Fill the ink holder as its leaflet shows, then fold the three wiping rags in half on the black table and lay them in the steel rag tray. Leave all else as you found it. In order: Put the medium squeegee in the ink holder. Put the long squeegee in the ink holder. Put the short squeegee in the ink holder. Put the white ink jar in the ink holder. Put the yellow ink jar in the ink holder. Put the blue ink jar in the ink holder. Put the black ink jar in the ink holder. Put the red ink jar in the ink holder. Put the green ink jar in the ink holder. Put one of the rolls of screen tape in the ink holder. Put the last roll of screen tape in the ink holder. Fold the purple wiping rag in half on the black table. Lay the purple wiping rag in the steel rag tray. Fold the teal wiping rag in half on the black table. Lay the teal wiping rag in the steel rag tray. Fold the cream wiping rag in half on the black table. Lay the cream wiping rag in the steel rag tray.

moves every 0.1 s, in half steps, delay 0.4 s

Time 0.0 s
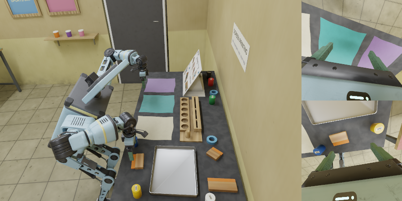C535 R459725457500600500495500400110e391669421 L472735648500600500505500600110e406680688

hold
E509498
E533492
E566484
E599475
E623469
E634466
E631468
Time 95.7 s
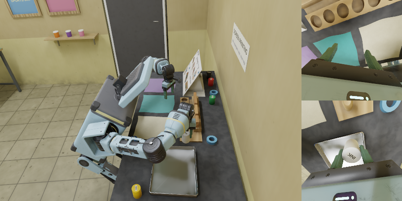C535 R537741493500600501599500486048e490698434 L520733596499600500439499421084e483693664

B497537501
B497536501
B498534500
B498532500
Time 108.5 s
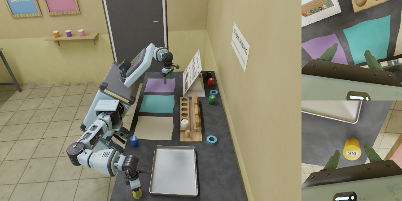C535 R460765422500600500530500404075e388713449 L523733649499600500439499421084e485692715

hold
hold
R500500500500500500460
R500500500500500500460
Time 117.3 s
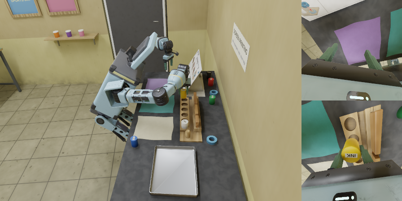C535 R549741611500600499599500486048e503703551 L529733712499600500439499420084e491693777

hold
R502502500
R504506498
R506514497
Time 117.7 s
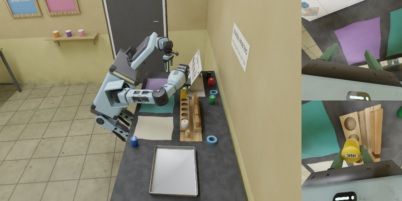C535 R549741610500600500599500486048e503703551 L529733711499600500439499420084e491693777

R506522497
R508528497
R507530495502500500500
R506530497
R502528500
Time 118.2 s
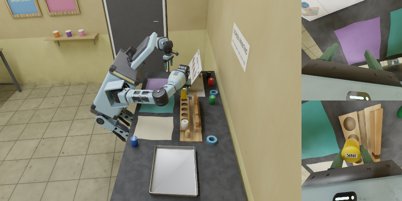C535 R550743610500600500599500486048e503704551 L529733711499600500439499420084e491693777

R500524500
R500522500
R500516500
R500508500
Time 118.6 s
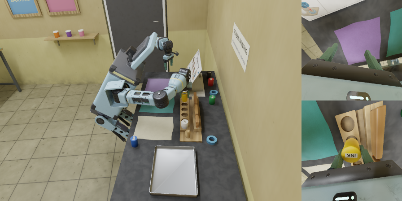C535 R551750609500600500599500486048e503708550 L529733711499600500439499421084e491693777

hold
hold
hold
R500502500
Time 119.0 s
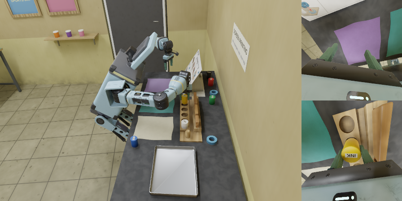C535 R551755609500600500599500486048e503710550 L529733711499600500439499420084e491693777

R498506498
R498510498
R498510496
R498510496
R500508498
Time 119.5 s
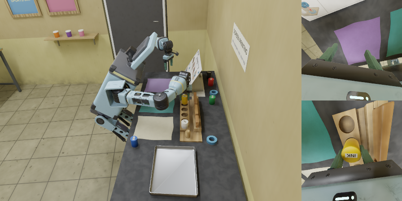C535 R551755609500600500599500486048e503711549 L529733711499600500439499420084e491693777

R500506500
R500504500
R498506500
R498506500
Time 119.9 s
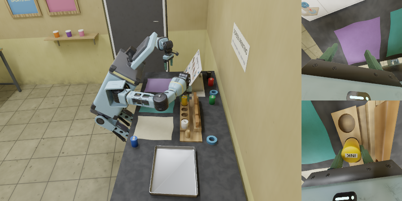C535 R551758609500600500599500486048e503712548 L529733711499600500439499420084e491693777

R500508500
R502510500
R502510500
R500510500e500496500
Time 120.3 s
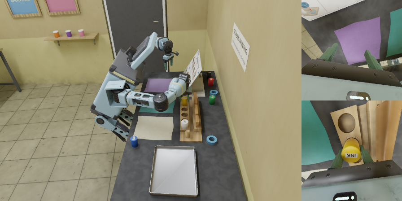C535 R551759609500600500599500486048e503713548 L529733711499600500439499420084e491693777

R498508500
R498506500
R500506500
R502504500
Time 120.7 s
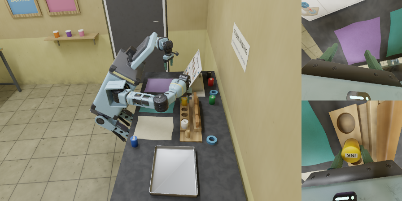C535 R551762609500600500599500486048e503714548 L529733711499600500439499420084e491693777

R502504500
R500504500
R500504500
R500508500
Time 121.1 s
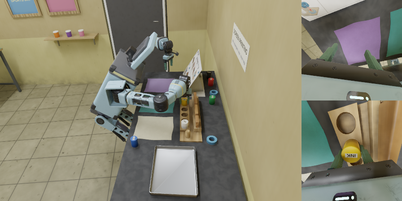C535 R551763609500600500599500486048e503714548 L529733711499600500439499420084e491693777

R500500500
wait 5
R500500500500500500520
hold
hold
hold
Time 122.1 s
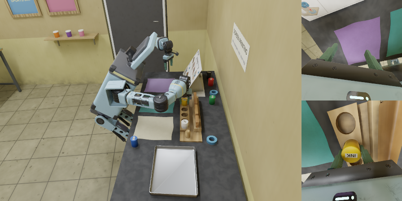C535 R551764609500600500599500486048e503714548 L529733711499600500439499420084e491693777

hold
hold
R500496500
R500488500
